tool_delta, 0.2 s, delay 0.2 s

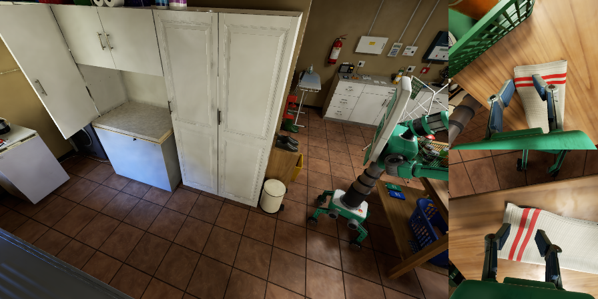R 1690 1085 775, 0 100 0, 65 0 76, 47. L 1947 1031 1076, 0 100 0, 76 0 -65, 36. Base. Camera 2028, 1 63 78, 100 -2 0

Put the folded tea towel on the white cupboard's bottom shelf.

R488502523500500500500 L500500500 B500500500
